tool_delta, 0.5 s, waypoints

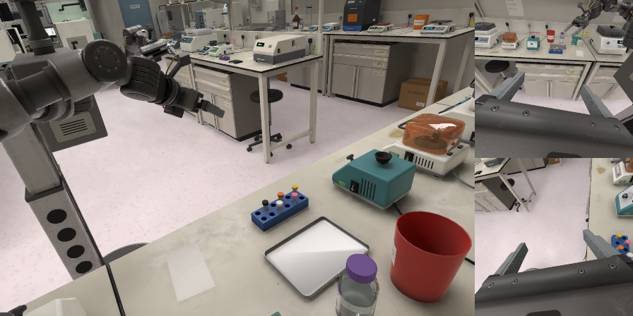R -119 241 723, 44 59 68, 81 6 -58, 110. L -331 184 1234, 52 33 -79, -85 17 -49, 110. Camera 512, -5 48 87, 99 10 0

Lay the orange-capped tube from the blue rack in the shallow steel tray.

R489522507491498508441
